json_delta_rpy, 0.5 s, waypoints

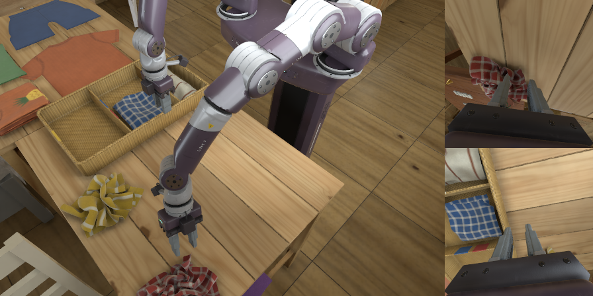R 409 -163 162, 0 0 -100, 0 100 0, 28. L 628 195 69, 25 30 -92, -96 18 -20, 38. Base. Camera 743 462 831, -42 -44 -79, -72 69 -1

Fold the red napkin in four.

{"right": {"position": {"x": 0.0, "y": 0.0, "z": -0.1}}, "left": {"position": {"x": -1.3, "y": -5.0, "z": -8.9}, "rotation": {"roll": -0.3, "pitch": -0.8, "yaw": 8.6}}, "base": {"forward": 0.2, "left": 0.0, "turn_left": 0.0}}
